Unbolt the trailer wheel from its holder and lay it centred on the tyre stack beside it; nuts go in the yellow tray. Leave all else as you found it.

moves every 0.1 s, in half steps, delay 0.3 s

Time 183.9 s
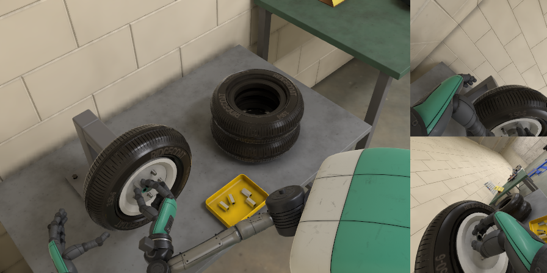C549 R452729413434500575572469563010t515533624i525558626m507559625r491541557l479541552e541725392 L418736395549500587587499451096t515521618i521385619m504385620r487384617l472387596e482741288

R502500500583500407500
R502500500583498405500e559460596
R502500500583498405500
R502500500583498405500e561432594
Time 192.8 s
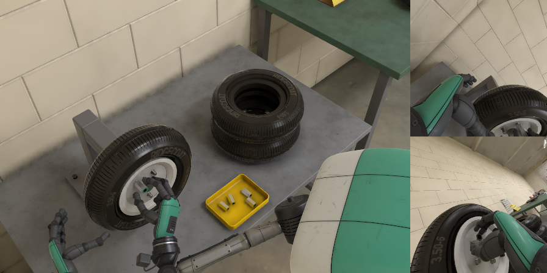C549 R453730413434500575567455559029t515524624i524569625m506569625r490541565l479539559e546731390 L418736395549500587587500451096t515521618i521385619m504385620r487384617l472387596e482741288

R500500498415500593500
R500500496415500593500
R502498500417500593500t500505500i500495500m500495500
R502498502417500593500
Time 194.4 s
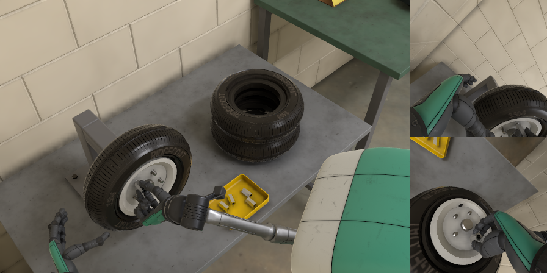C549 R453729413435500576486598488010t515534624i524560625m506558624r490540564l479539558e559742382 L419736395549500587587500451096t515521618i521385619m504385620r487384617l472387596e482741288

R502500498583500403500r500500497l500500498e445440534
R502498500583500405500t500513496m500496498l500500498e453444528
R502498500583502407500r500501497l500501498
R502498500583502407500
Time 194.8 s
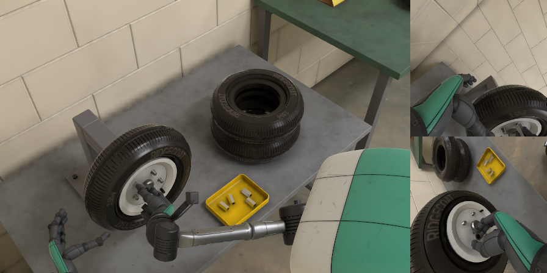C549 R453730413434500575547578541010t515534624i524560626m506558625r490540561l479539555e547733388 L418736395549500587587499451096t515521618i521385619m504385620r487384617l472387596e482741288

R502498500581500407500e496494504
R502496502581500407500m500495498r499501498l500501499e520520503
R502498500581500407500e542538505
R502498500583500407500e551532526
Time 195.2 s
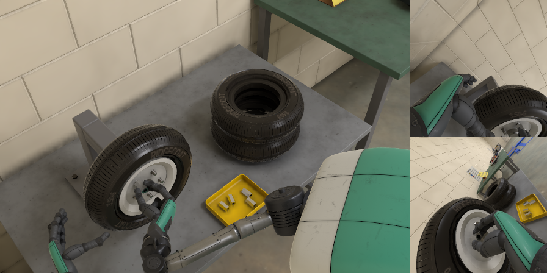C549 R453730413435500576576501565009t514534624i524559625m506558625r490541558l479540552e540724391 L418736395549500587587499451096t515521618i521385619m504385620r487384617l472387596e482741288

R500498498583500407500t503514495i498493498r500502499l500501499
R500498498585498407500
R500498498583498407500e555464594
R500498498583498405500
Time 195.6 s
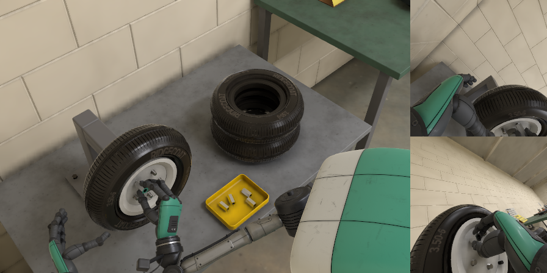C549 R453730413435501576549424543010t514533624i524559625m507557625r490542556l478541551e546729394 L418736395549500587587500451096t515521618i521385619m504385620r487384617l472387596e482741288

R500498498583500405500e557436592
R500500498583500405500
R500500498583498407500e550418574
R500502498581498405500
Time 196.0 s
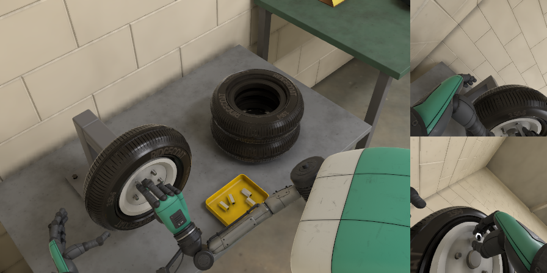C549 R453730413435501576486402489010t514533624i523559626m506557625r490543556l478542551e558724411 L419736395549500587587500451096t515521618i521385619m504385620r487384617l472387596e482741288

R500502498581498405500e532408553
R500502496566498424500t501507498i500496499m500498499
R500502498537498457500t500499500i500499500m500499500
R500502498513498484500i500501500m500501500
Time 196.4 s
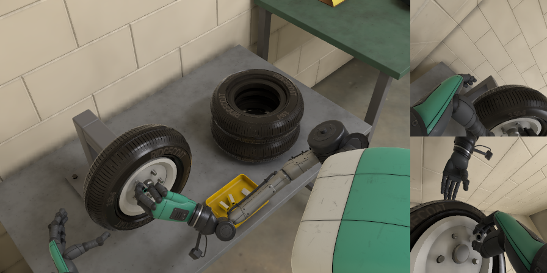C549 R453729413435500576434451444010t515533624i523559626m506557625r490543556l478542551e568708426 L419736395549500587587500451096t515521618i521385619m504385620r487384617l472387596e482741288

Rt500499500i499502500m500502500
R500500500483502519500t501499500i500503500m500503500
R500500502452502554500t501498500i500503500m500503500e495558478
R500500502427502582500t501493500i500508500m500509500r500498504l500499503
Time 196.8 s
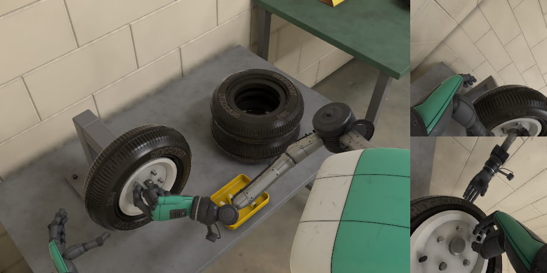C549 R453730412434500575426486435013t514531624i524560626m506559625r490543556l478542551e570698431 L418736395549500587587500451096t515521618i521385619m504385620r487384617l472387596e482741288

R498498500417500597500m500509500r500499504e464590445
R500498498417500599500t500497500m500506500r500498507l501498506
R500496498417502601500r500500504l501499503e441580420
R502498498417502599500r500500503l500500503
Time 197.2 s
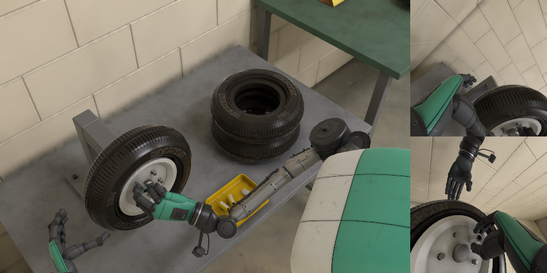C549 R453730413435502576440438450024t515526624i523566626m506565625r490542558l478541552e569707427 L418736395549500587587500451096t515521618i521385619m504385620r487384617l472387596e482741288

R502496498417502599500r500500502l500500502e437560402
R502498500415502599500r500500502
R502496500415504599500r500500502e443532400
R502500500415504597500r500500502l501500501
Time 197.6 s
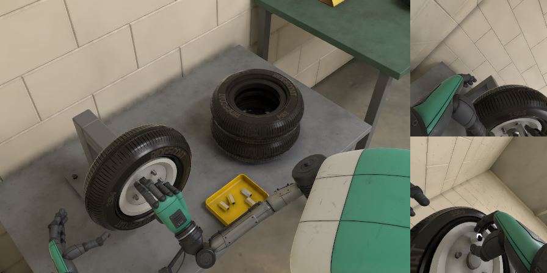C549 R453730412434501575498400500029t515525624i523569626m506569625r490541563l478540557e559723413 L418736395549500587587500451096t515521618i521385619m504385620r487384617l472387596e482741288

R502500500415504597500r500499501e456508423
R504502500415502597500r500499501e459488457
R504500500415502595500l500499501e462468493
R502498502415502595500e473462519
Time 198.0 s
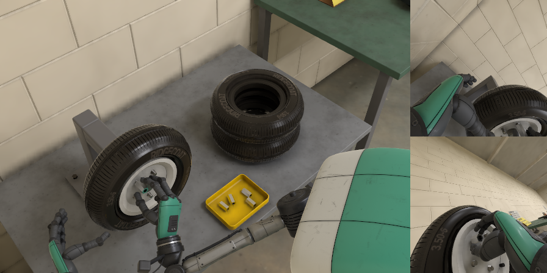C549 R452729412434500575558436551029t515525624i523569626m506569625r490541565l479540559e548730394 L418736395549500587587500451096t515521618i521385619m504385620r487384617l472387596e482741288

R502498500415502593500e493482518
R502500500415502593500
R500500498415500593500
R500500500417500593500t500505500i500494500m500495500
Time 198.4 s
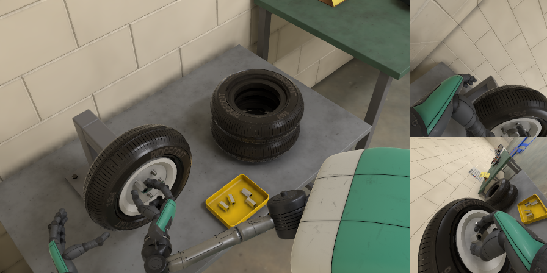C549 R453729413434499575573521565029t515525624i523569626m506569625r490540566l479539560e541726390 L418736395549500587587500451096t515521618i521385619m504385620r487384617l472387596e482741288

R502498502417500593500
R502498502417500593500t500505500i500493499m500495500e561554474
R502498502417500595500t500504500i500493499m500495500
R502498502436502574500t500504500m500495500
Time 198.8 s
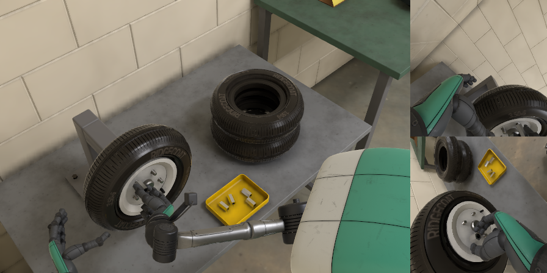C549 R452730412434500576534589530024t515527624i523566626m506567625r490540566l479539560e546732388 L418736394549500587587500451096t515521618i521385619m504385620r487384617l472387596e482741288

R502498500467500539500t500504500i500501500m500495500
Rt500504500m499500500
Rt500505500
Rt500504498i500495499m500496498
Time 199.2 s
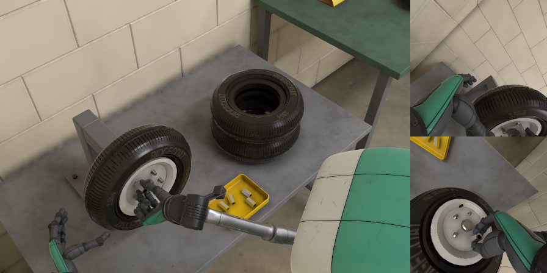C549 R453729413435501576478596480013t515532624i524560625m507561626r490540566l479539560e558742381 L419736395549500587587500451096t515521618i521385619m504385620r487384617l472387596e482741288

R500502498519500479500t500509497i499492498m500493498r500500497l500501498
R500502498548500444500t501513495i499490497m500492497l501500497e459470527
R500500498573500418500r500500497l501501497
R500500498583500405500t500514495i499493498r500500497l501501497e437448532
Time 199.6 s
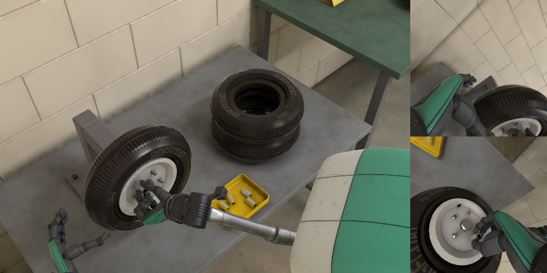C549 R453729413435500576477595480012t515534624i524561625m506561625r490540566l479539560e560743381 L418736395549500587587500451096t515521618i521385619m504385620r487384617l472387596e482741288

R500500498583500403500r500500497e439444534
R502500498583502405500r500500497l500500498e445442532
R502500500583502405500r500500497l500500498e453446526
R502498500583502405500
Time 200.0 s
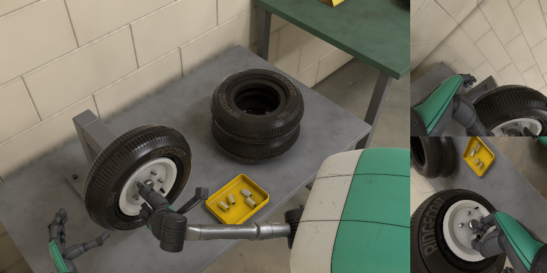C549 R453729413434500575532590529010t516534624i524559625m506559625r490540562l479540556e550736386 L418736395549500587587499451096t515521618i521385619m504385620r487384617l472387596e482741288

R502498500583500405500i498493498r500501497l500501498
R502498500583500405500e496492504
R502498500583500407500e520518501
R502498500581500407500r499501499l500501499e542538503
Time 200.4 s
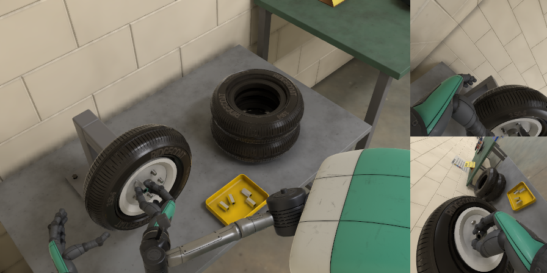C549 R453730413434500576573524564010t515534624i524559625m506559625r490540559l479540553e541725391 L418736395549500587587499451096t515521618i521385619m504385620r487384617l472387596e482741288

R502498498583500407500e553534524
R502498498583500407500
R502500500583500407500r500502499l500500499
R500500502583498407500e553462596
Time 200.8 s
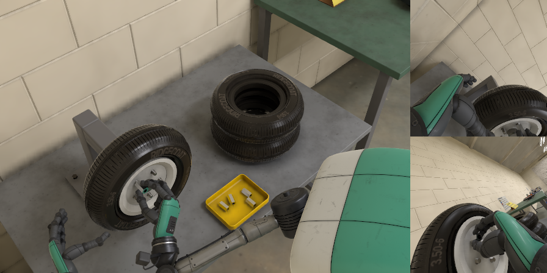C549 R453730413435501576560440553010t515534624i524558625m506559625r490541557l478542552e544728392 L418736395549500587587499451096t515521618i521385619m504385620r487384617l472387596e482741288

R500500500583498405500
R502500500583498405500e557434596
R502500498583498405500
R502500500583498405500e555418578
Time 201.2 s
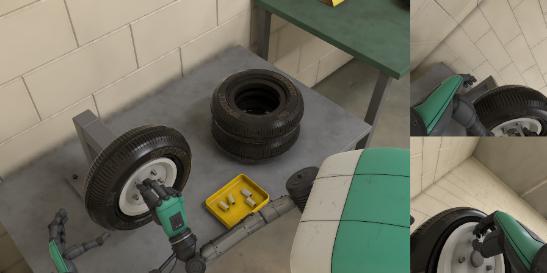C549 R453730412435500576503400503009t514534624i524559625m506559625r490543556l478542551e554727406 L418736395549500587587500451096t515521618i521385619m504385620r487384617l472387596e482741288

R504500498581498405500
R504498498581498405500e534406553
R510498490564498424500
R519498477533498459500
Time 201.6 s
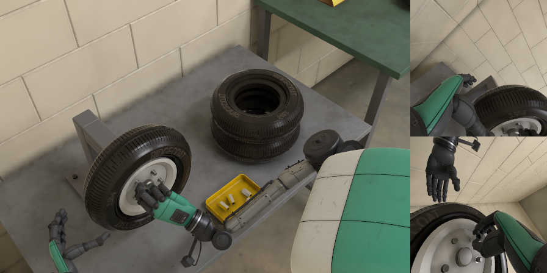C549 R453730412435499576443433452009t514534624i524559625m506559625r490543556l478542551e566713423 L418736395549500587587500451096t515521618i521385619m504385620r487384617l472387596e482741288

R531502465
R541502461496500500500
R555516476476504511500
R574540506449510524500e552538498
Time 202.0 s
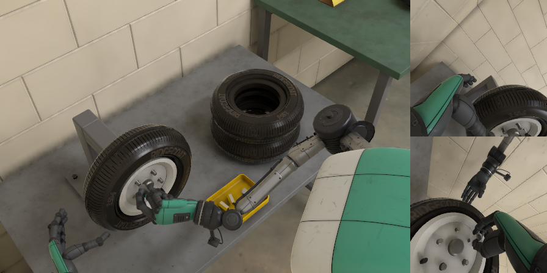C549 R456730409435500576425483436009t514535624i524559625m506559625r490543556l478542551e571699431 L418736395549500587587500451096t515521618i521385619m504385620r487384617l472387596e482741288

R587562535427516534500e564548494
R588572551417524541500e564550488
R586576559415532545500e555550482
R586576561415538545500e547544478
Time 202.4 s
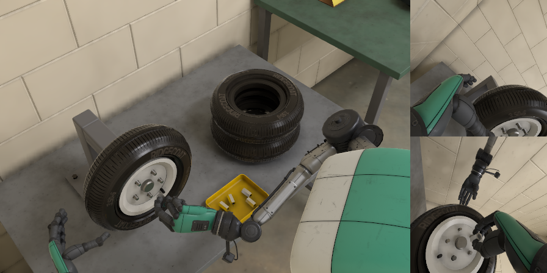C549 R469736407438511577426461446009t514535624i524559625m506559625r490543556l478542551e577703431 L418736395549500587587500451096t515521618i521385619m504385620r487384617l472387596e482741288

R586578563417544545500t502513496i498493497m500495498e539542477
R586576563419552543500e535540477
R586578563423558540500e529538477
R586578563425564538500e527532477
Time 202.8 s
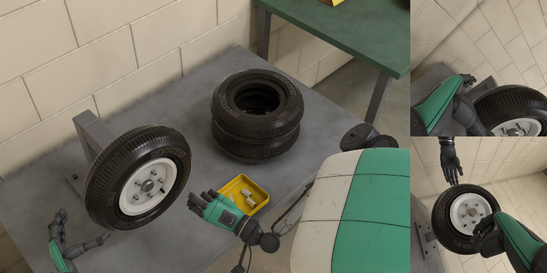C549 R487752418446540575438422497009t514535624i524559625m506559625r490543556l478542551e589713428 L418736395549500587587500451096t515521618i521385619m504385620r487384617l472387596e482741288

R580574561431566536500e525524479
R574568556439564530500e527524477
R562556546451554524500e531528473
R547540534464542515500e529528473
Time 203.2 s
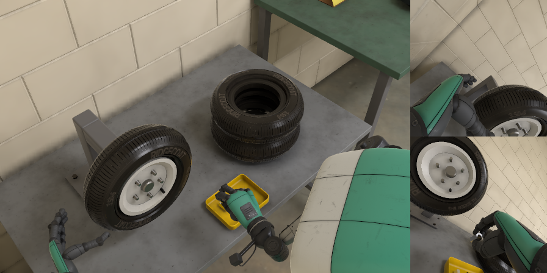C549 R504769430460565565473424559010t514534624i524559625m506560625r490543556l478542551e596720424 L418736395549500587587500451096t515521618i521385619m504385620r487384617l472387596e482741288

R529524521478528509500e517520479
R512510508
R502502502
hold
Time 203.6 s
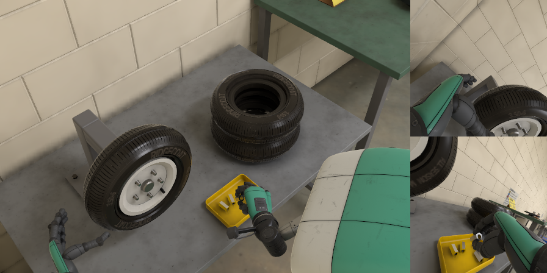C549 R516780439469578554508445583010t514534624i524559625m506560625r490543556l478542551e603724419 L418736395549500587587500451096t515521618i521385619m504385620r487384617l472387596e482741288

hold
hold
hold
R500500502
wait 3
R498514504498500500500e500510492
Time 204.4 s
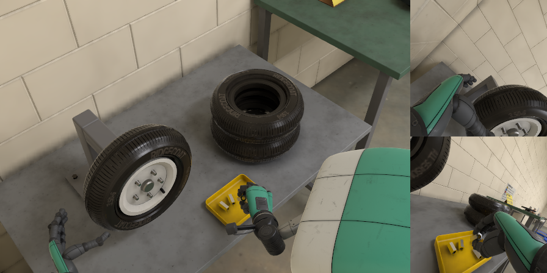C549 R517781439470579554511447584010t514534624i524559625m506560625r490543556l478542551e603726417 L418736395549500587587500451096t515521618i521385619m504385620r487384617l472387596e482741288

R494530510e499520482
R490546512496500498500
R486554514494500496500
R486554514494500496500
R488548514494500496500t502510497i499494498m500496499
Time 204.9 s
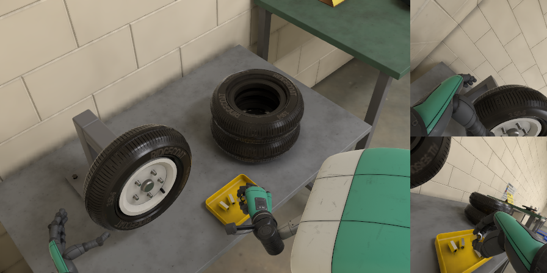C549 R516784440471579553511447584010t514534624i524559625m506560625r490543556l478542551e603727416 L418736395549500587587500451096t515521618i521385619m504385620r487384617l472387596e482741288

R490536510t501503499i500498499m500499499
R494524506t500499500i500501500m500501500
R496512502498500500500t500499500i500501500m500501500
R500504500t500498500i499502500m500502500
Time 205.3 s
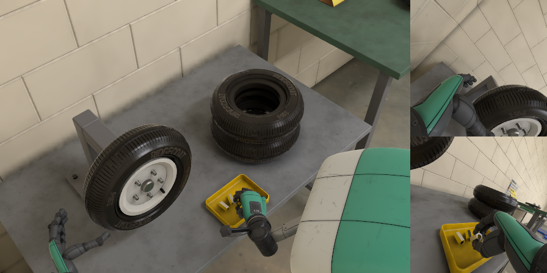C549 R514795443473582550509451586010t514534624i524559625m506560625r490543556l478542551e600731413 L418736395549500587587499451096t515521618i521385619m504385620r487384617l472387596e482741288

Rt500498500i500502500m500502500
Rt500494500i500506500m500506500r500499501l500499501
Rt500493500i500508500m500508500r500499502
Rt500494500r500498506l501498505
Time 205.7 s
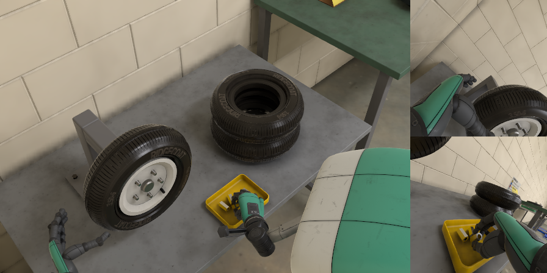C549 R513798444473583549509452587014t515533624i524561625m506562625r490543556l478542551e598732412 L418736395549500587587500451096t515521618i521385619m504385620r487384617l472387596e482741288

Rm501503500r500499504l501499504
R500496500t501498500r500499506l501499506
R504480496502500500500r500499505
R508460492504500502500r500498503l500499504
